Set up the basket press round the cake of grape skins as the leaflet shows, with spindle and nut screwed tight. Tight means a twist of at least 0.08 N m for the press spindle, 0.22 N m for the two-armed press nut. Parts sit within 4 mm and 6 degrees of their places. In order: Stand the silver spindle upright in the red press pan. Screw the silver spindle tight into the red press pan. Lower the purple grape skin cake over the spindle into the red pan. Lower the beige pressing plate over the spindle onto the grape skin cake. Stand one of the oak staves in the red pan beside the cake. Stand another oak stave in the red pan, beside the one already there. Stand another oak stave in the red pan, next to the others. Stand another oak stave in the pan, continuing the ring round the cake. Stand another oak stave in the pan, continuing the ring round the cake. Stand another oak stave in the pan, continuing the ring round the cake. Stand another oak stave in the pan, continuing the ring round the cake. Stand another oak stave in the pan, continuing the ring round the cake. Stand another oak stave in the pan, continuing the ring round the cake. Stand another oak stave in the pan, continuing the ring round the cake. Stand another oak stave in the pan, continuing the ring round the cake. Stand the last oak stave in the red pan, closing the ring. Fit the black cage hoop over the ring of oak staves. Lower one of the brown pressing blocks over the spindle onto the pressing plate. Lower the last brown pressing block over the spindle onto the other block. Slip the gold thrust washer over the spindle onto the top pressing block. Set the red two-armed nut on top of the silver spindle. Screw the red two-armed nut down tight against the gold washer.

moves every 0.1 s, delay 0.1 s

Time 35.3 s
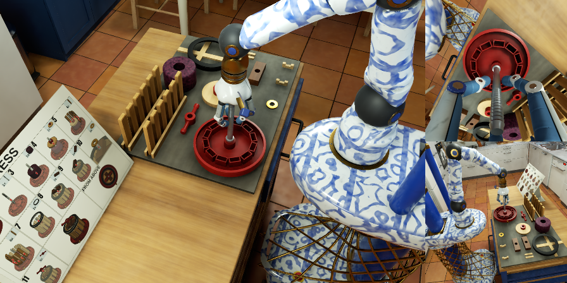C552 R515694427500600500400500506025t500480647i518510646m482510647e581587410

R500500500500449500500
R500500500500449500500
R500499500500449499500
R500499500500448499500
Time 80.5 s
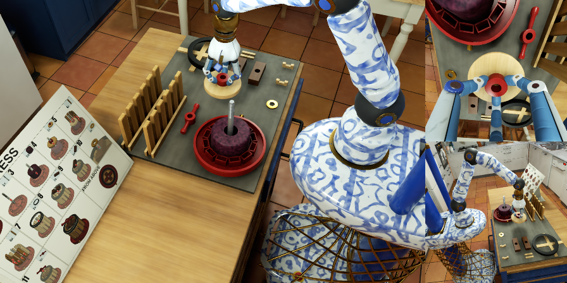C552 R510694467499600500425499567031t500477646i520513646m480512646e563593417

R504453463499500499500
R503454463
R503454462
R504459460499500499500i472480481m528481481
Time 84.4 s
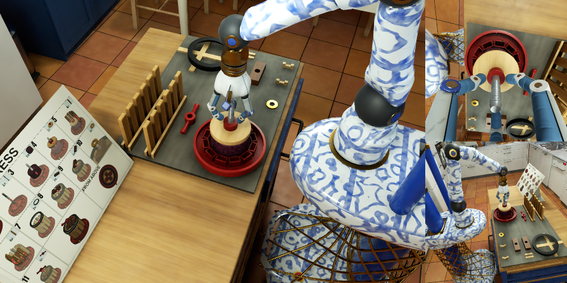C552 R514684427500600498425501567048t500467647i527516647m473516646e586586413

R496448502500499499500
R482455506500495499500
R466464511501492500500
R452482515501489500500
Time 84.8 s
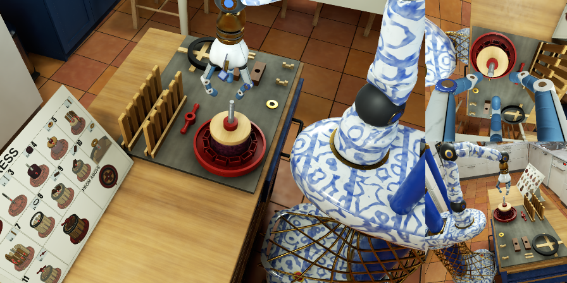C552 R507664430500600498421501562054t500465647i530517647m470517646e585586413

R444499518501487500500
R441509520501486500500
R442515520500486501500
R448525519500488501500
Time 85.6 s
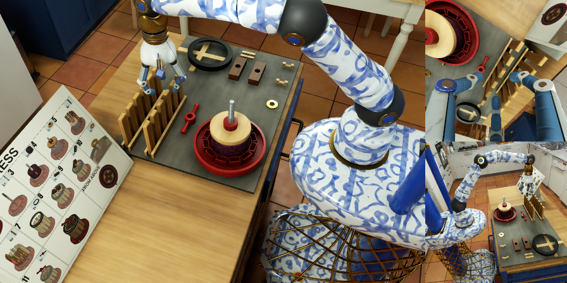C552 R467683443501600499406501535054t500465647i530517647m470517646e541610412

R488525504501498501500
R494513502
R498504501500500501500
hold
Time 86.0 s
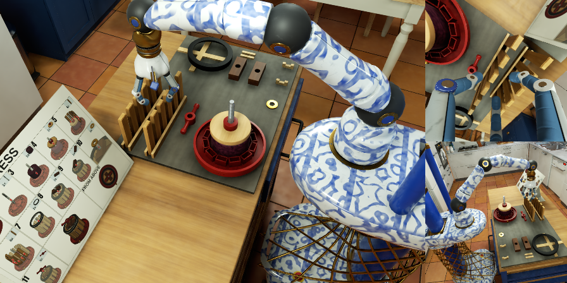C552 R464689444501600500406500534054t500465647i530517647m470517646e537614412

hold
Rt500503500i491495500m509495500
Ri493496502m507496502
Ri493496502m507496502
Ri492495501m508496501
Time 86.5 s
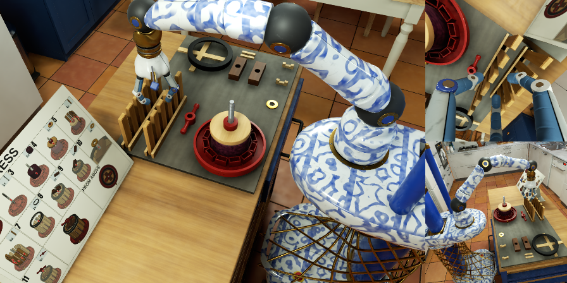C552 R464689444500600500406500534043t500467647i525514648m476514648e537614412

Ri490494499m510494499
Ri491495498
hold
hold
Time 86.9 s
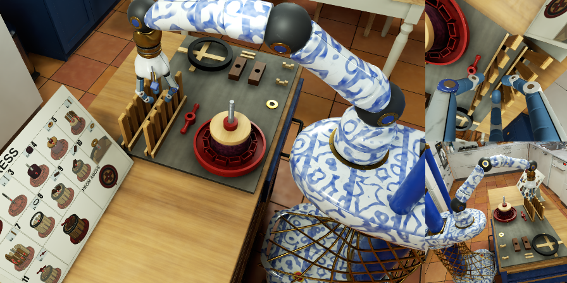C552 R464689444500600500406500534029t500468647i515508647m485509647e537614412

hold
R499507502
R499515504500501500500
R499519504
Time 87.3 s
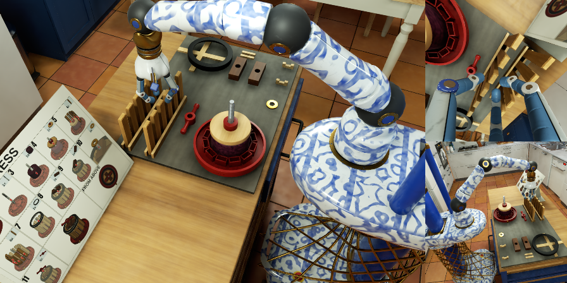C552 R463693445500600500406500534027t500468647i514508647m486508647e536615413

R499517502500501501500
R500510500
hold
hold
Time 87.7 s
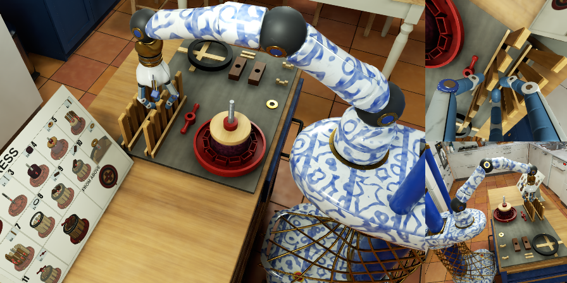C552 R463697445500600500406500535027t500468647i514508647m486508647e536616413

hold
Rt500504500i497499500m503498500
Rt500506500i495497500m505497500
Rt500506500m505497500
Rt500506500i495497500m505497500
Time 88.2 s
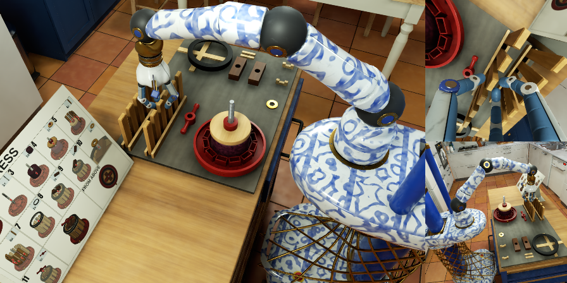C552 R463697445499600500406500535019t500472647i511506647m489506647e536616413

Rt500506500i495497500m505497500
Rt500506500i495497500m505497500
Rt500506499m504498499
Rt500505497i493496495m508496495
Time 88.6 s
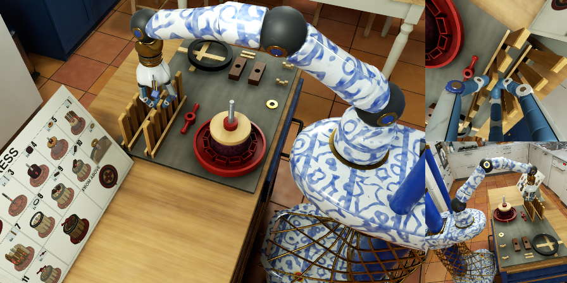C552 R463697445499600500406500535009t500478647i507504648m493504648e536616413

Rt500514493i481489486m519489486
Rt500523488i472484475m529484475
Rt500525486i470483472m530483472
Rt500524487i470483473m530483473
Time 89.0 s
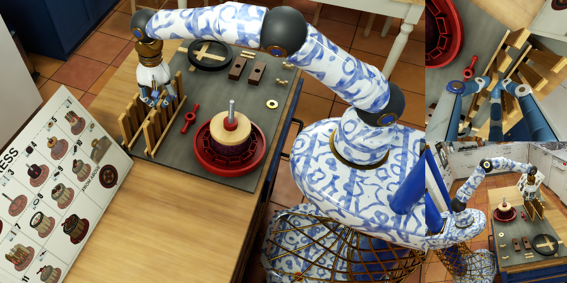C552 R463697445499600500406500535005t500480646i505503646m495503646e536616413

R500499500
R500494500
R500488500
R500482500
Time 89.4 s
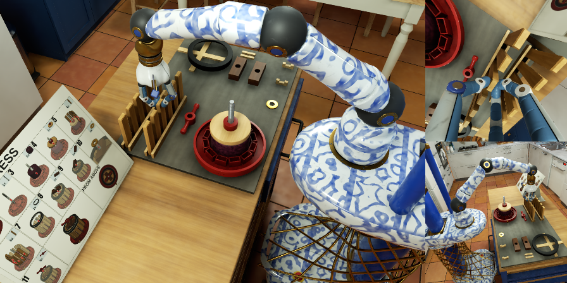C552 R463696445500600500406500535004t500481646i505502646m495502646e536615413

R503478499
R516477492500501500500
R530479481500502499500
R536485467500506499500e534471476
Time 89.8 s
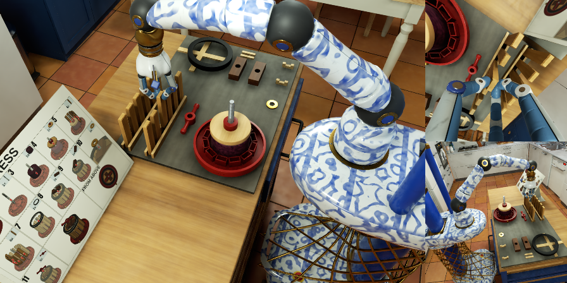C552 R468687442499600500407499536004t500481646i505502646m495502646e544607410

R536492456500509500500e537474473
R535496451501511499500
R535497450501512499500
R536498451500512499500
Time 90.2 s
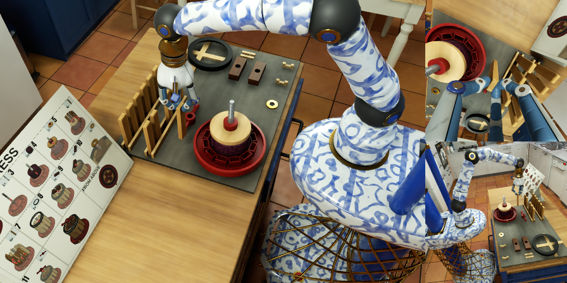C552 R483683424499600501413499549004t500481646i505502646m495502646e561596400

R539498453500511499500
R545498461500511499500
R551498470500512500500
R555498484500512500500
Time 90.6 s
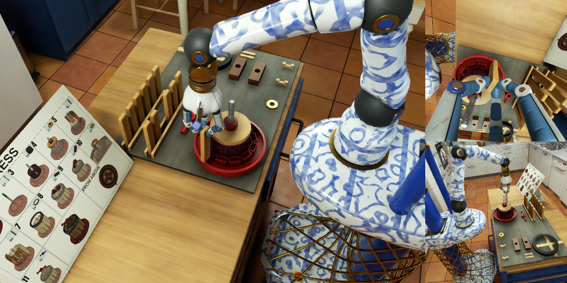C552 R502683405498600502423498563004t500481646i505502646m495502646e581588402

R556499499500512499500
R548501515500511499500
R536502526500509499500
R516502527
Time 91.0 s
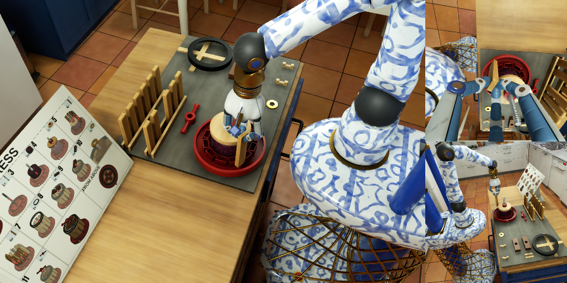C552 R523683407498600502434497575004t500481646i505502646m495502646e598585421

R500502521
R495502512
hold
hold
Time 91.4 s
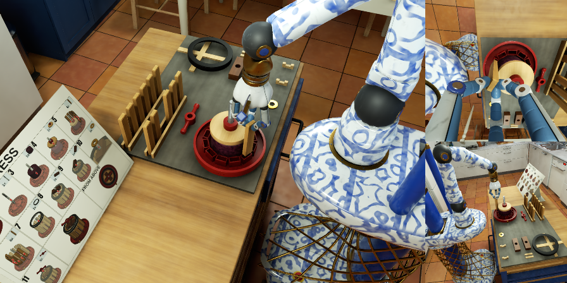C552 R525684415499600502436498577004t500481646i505502646m495502646e598585421

R500499500
R499500500
R499503501499501500500
R498506503
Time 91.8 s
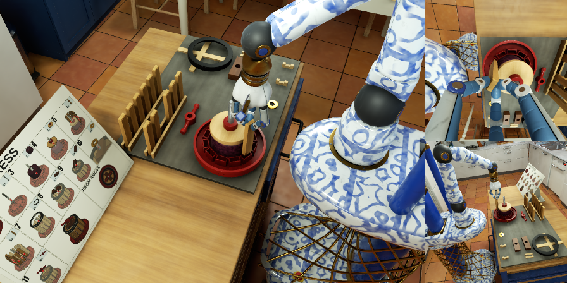C552 R525684415499600502436498577004t500481646i505502646m495502646e597585420

R499508502499501499500
R500508501
R500509500
R500511500
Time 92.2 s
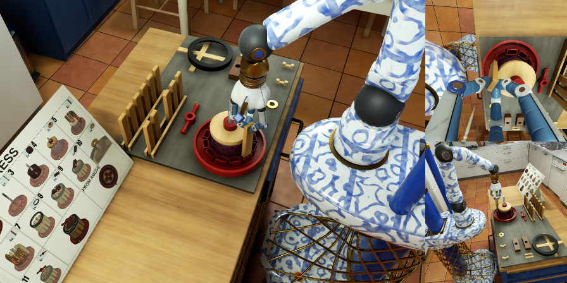C552 R524688415500600500437500578004t500481646i505502646m495502646e595585417

R500513500
R500512501
R500507501
hold
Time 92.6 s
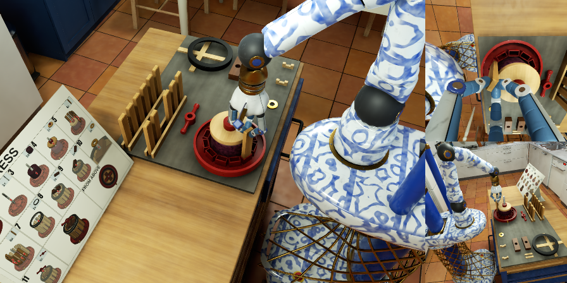C552 R524693416500600500437500578004t500481646i505502646m495502646e592585415

hold
Rt500489499i503502499m497502499
Rt500490498i506504500m493504500
Rt500491497i507505501
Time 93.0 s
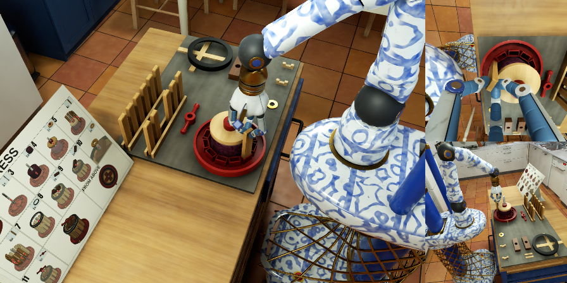C552 R524693416500600500437500578012t500474644i507503645m493503645e592585415

Rt500489499i506505501m494505501
Rt500495502
Rt500498503
Rt500502503
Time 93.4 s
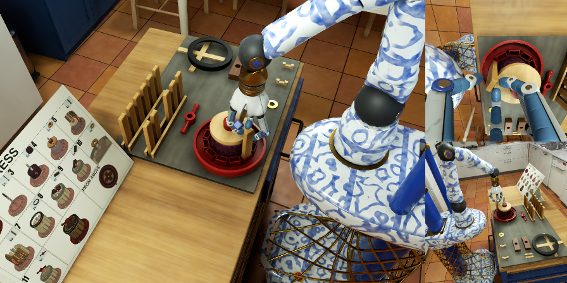C552 R524693416500600500437500578027t500466645i513508646m487508646e592585415

hold
hold
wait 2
R500491500
R500480500
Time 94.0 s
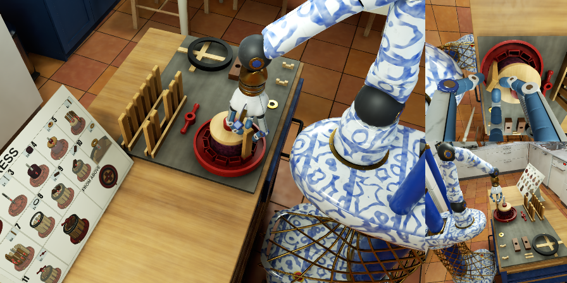C552 R524693416500600501437500578026t500468647i513508646m487508646e593585416

R500467500
R497458502500499500500
R486457510500496500500
R474464518500493500500
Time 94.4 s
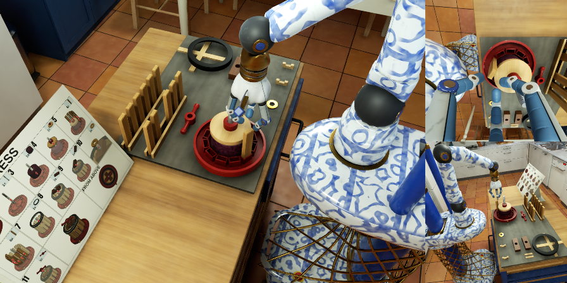C552 R523677416499600500436499577026t500468647i513508646m487508646e598585421

R462480525500489499500
R453495531500487499500e446508454
R449504535501486500500e436516457
R449507536501485501500
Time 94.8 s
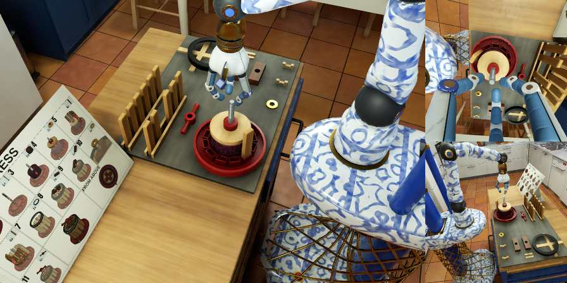C552 R506670428500600499424501565026t500468647i513508646m487508646e578588405

R450508537500486501500
R451510536500486501500
R453515534500487501500
R456522531500489501500
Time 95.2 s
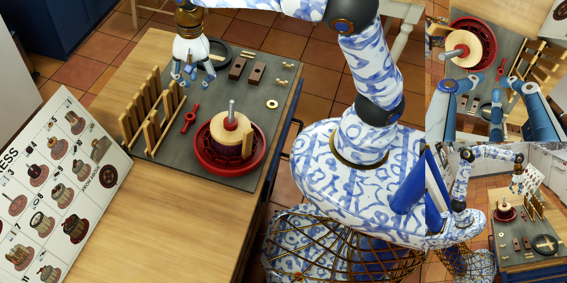C552 R484673443501600500412501547026t500468647i513508646m487508646e552601406

R462529527500491501500
R470533522500492502500
R479528516501495502500
R487520510501497502500
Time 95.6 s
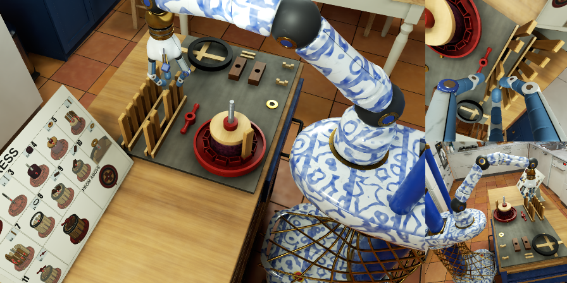C552 R469686453501600500407501536026t500468647i513508646m487508646e538613414

R494511505
hold
hold
hold
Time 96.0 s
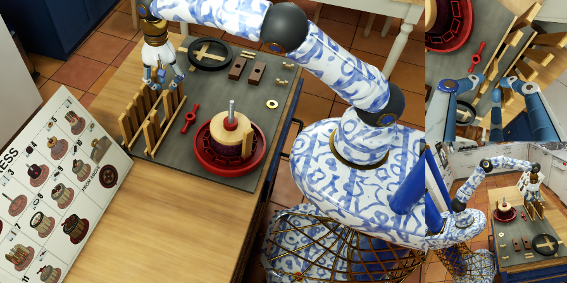C552 R467689455500600500406500534026t500468647i513508646m487508646e537615415

R500507499500501500500
R500515498
R500518499e495506496
R500516500
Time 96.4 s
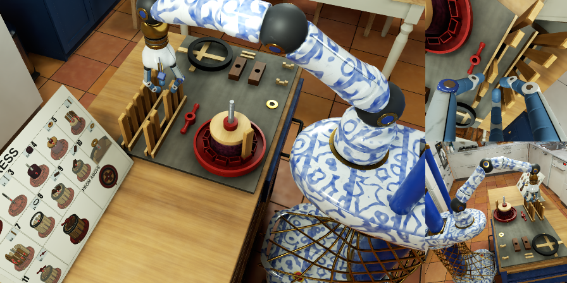C552 R467694455500600500406500535026t500468647i513508646m487508646e535616414

R501510500
hold
hold
hold
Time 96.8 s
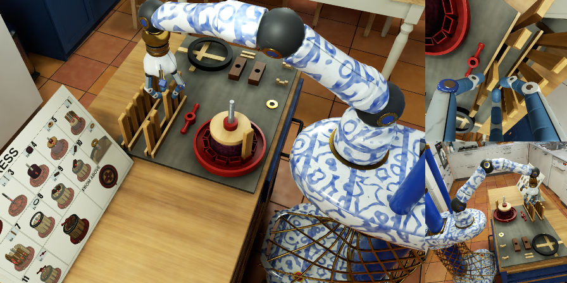C552 R467697455500600500406500535026t500468647i513508646m487508646e535617413

Rt500503500i498499500m502498500
Rt500505500i497498500m504497500
Rt500505500i497498500
Rt500505500i496497500m504498500
Rt500505500i496498500m504498500
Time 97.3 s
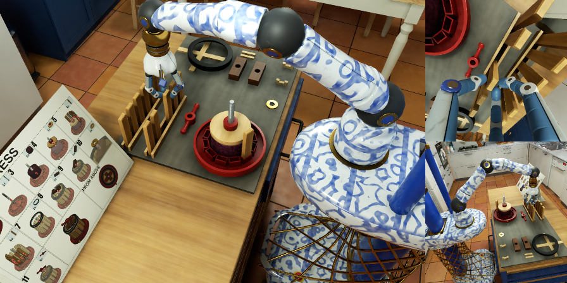C552 R467697455500600500406500535017t500473647i510506646m491505647e535617413

Rt500505500i496498500m504498500
Rt500505500i496498500m505497500
Rt500505500i496497500
Rt500504498i495497497m506497496
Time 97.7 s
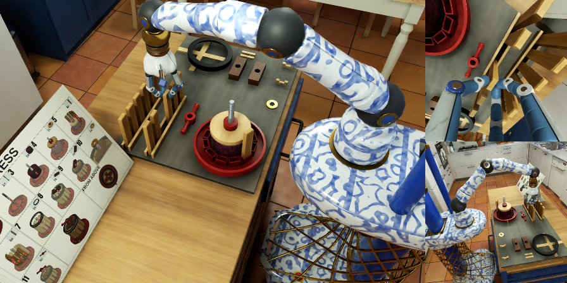C552 R467697455500600500406500535009t500478647i507504647m494504648e535617413

R500499500t500514493i483490488m517490487
R500494500t500522488i474485477m527484476
R500488500t500525486i471484474m529483473
R500482500
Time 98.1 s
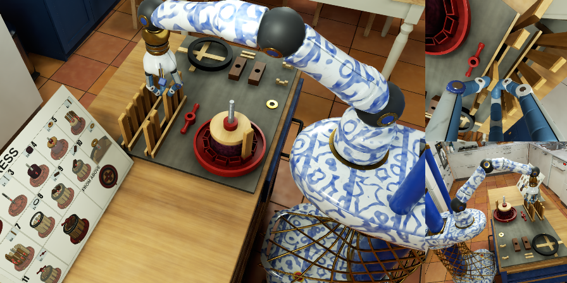C552 R467695455500600500406500535005t500480646i505503646m495503646e535616413

R502479498i472484475
R513478490500502500500
R524480479500505500500
R528485465500512499500
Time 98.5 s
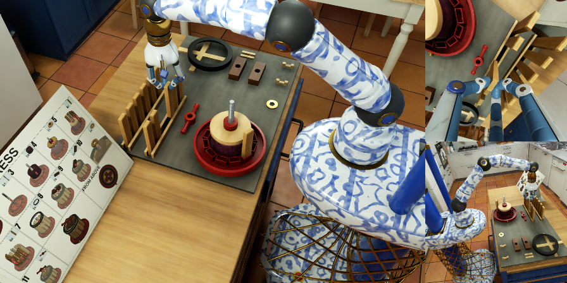C552 R472686450499600500408499538004t500481645i505503645m495503646e542609410

R526492455500519499500e528479469
R524496450500523499500e529482467
R525497448500524499500e530485470
R525498449501524499500
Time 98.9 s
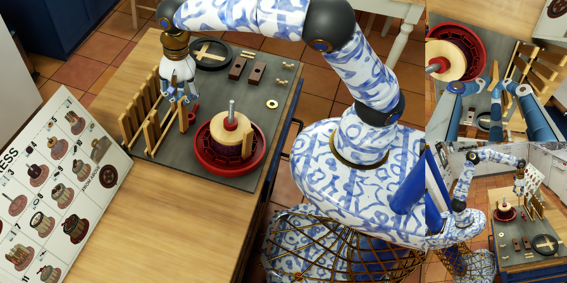C552 R483683429499600501424499565004t500481645i505503645m495503646e556600397

R525498450501524499500
R529498453500524499500
R535498458500524500500
R543499467500524500500e544484497
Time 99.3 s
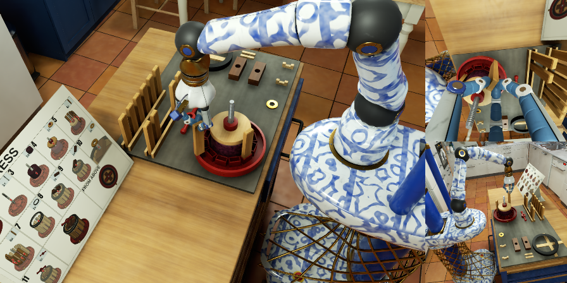C552 R496683409499600502453498588004t500481645i505503645m495503646e572594390

R548499479500524500500e546483509
R545500496500520499500
R537501510500515499500
R521503517500509499500
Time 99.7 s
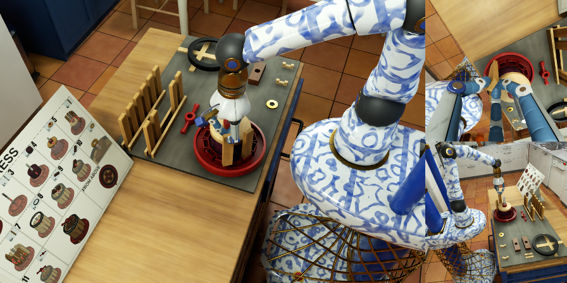C552 R515683406499600502481498598004t500481645i505503645m495503646e590587400

R508503518
R501501511
hold
R501499501
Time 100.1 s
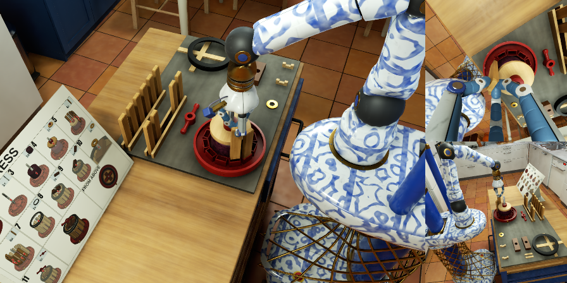C552 R517684411500600502484498599004t500481645i505503645m495503646e590586403

hold
hold
R499503502499500500500
R499506504498500501500
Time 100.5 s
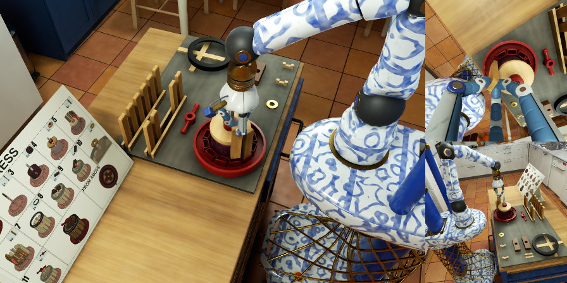C552 R517684411500600502484498599004t500481645i505503645m495503646e590586403

R500507503
R501507501499500500500
R500509500
R499512500
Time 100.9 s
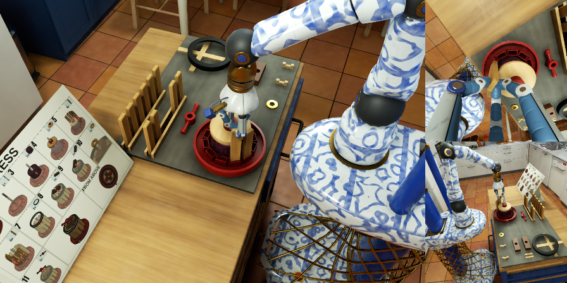C552 R517688412500600500484500599004t500481645i505503645m495503646e588587401

R500513500
R500511501
R500506501
R500502500
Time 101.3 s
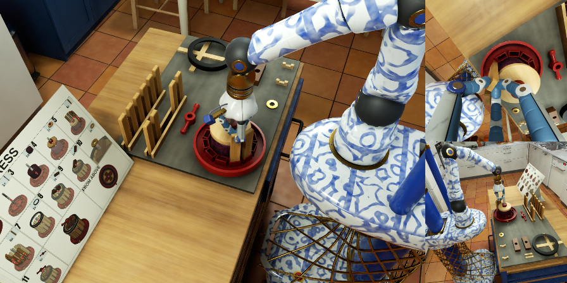C552 R517692412500600500484500599004t500481645i505503645m495503645e585588398

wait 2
Rt500506496i488493491m513492490
Rt500489499i508505501m493504501
Rt500491497
Rt500491497m492505502
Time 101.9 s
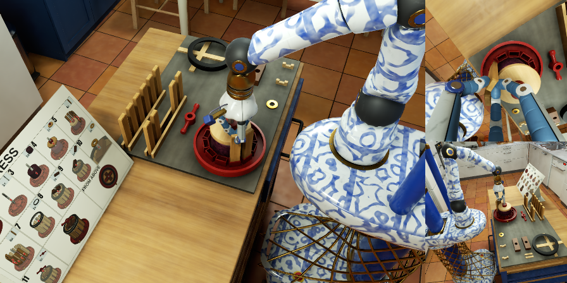C552 R517693412499600500484500599011t500475645i508504645m493503645e586588398

Rt500492500
Rt500496503
Rm499501500
Rt500501502
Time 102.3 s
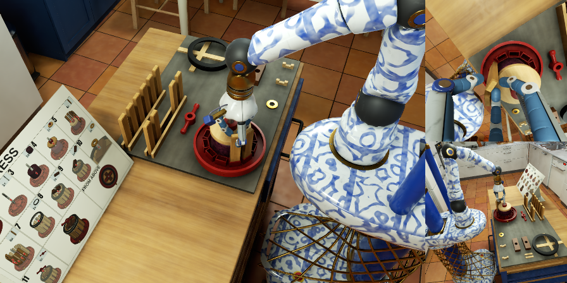C552 R517693412499600500484500599026t500467645i513508646m487507647e586588398

Rt500501501
hold
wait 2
R500490500
R498479501500499500500
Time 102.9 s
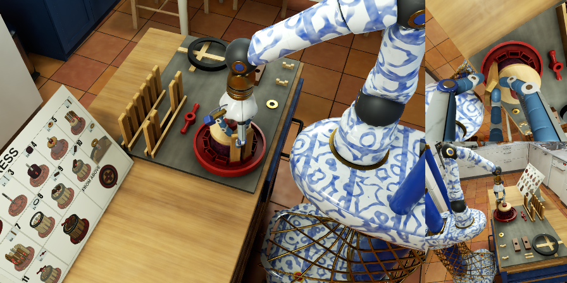C552 R517691412500600500484500599026t500468646i513508646m487508647e587587399

R490469505500494500500
R479466509500488500500e493501496
R462478515501479500500e468511475
R447495520501470500500e445522472
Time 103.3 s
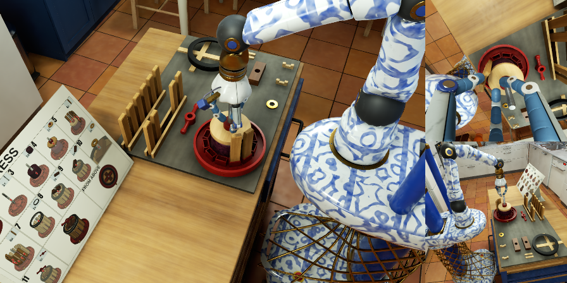C552 R508678416499600500466500594026t500468646i513508646m487508647e582588397

R440506524500467499500e435527486
R440508526500466500500e437529500
R442509526500467501500e442530510
R443511524499469501500e447533518
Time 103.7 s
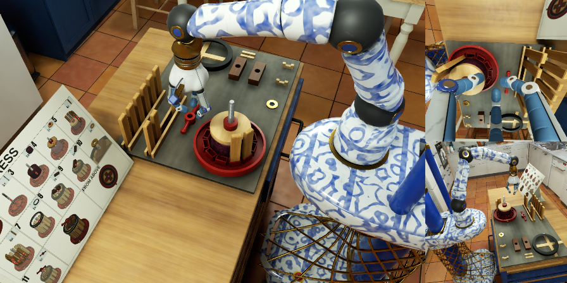C552 R482681426501600501425500566026t500468646i513508646m487508647e555601395

R447515522499473501500e453534521
R453518520500477502500
R465517515500484502500
R478513510500491501500
